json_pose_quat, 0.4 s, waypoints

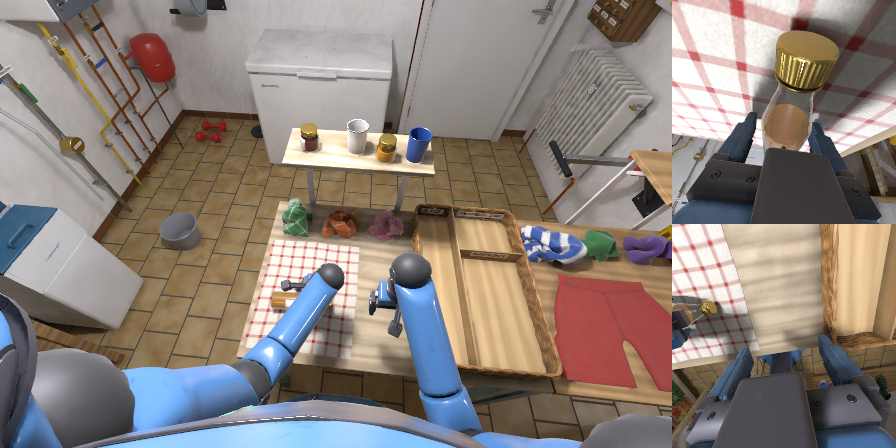R 374 -110 180, 0 0 -100, 0 -100 0, 94. L 431 161 23, 0 47 -88, -100 0 0, 74. Base. Head 6 54. Camera 103 7 918, 58 6 -81, 10 -99 0
{"right": {"position": [0.374, -0.110, 0.180], "rotation": [0.000, -1.000, 0.000, -0.002], "gripper": 0.094}, "left": {"position": [0.431, 0.161, 0.023], "rotation": [0.171, -0.686, 0.686, 0.172], "gripper": 0.074}, "base": [0.000, 0.000, 0.000], "head": [0.100, 0.946]}

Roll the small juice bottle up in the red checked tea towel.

{"right": {"position": [0.353, -0.090, 0.152], "rotation": [0.004, -1.000, -0.001, -0.001]}, "left": {"position": [0.431, 0.141, 0.098], "rotation": [0.172, -0.685, 0.687, 0.170]}}
